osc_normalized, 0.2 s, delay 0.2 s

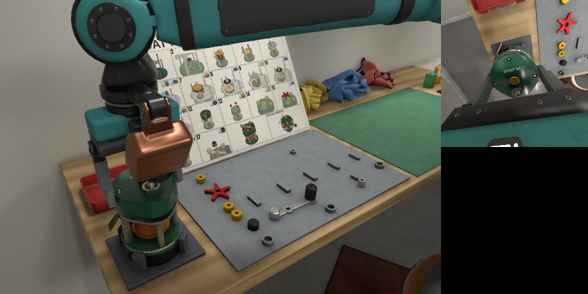R 804 318 125, 0 0 -100, -66 -75 0, 91. Camera 579 667 409, 26 -83 -49, -96 -29 -2

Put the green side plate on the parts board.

[-0.001, 0.003, 0.023, 0.000, 0.000, 0.000, -0.52]
